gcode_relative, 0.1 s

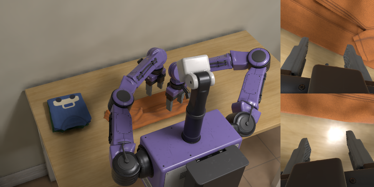R 411 -166 109, 1 0 -100, 31 -95 0, 65. L 539 -125 110, 1 -1 -100, -30 95 -1, 65. Base. Camera -677 590 1466, 63 -33 -70, -44 -90 3

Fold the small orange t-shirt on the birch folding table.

M100 (base) 23.1 0.0 0.0
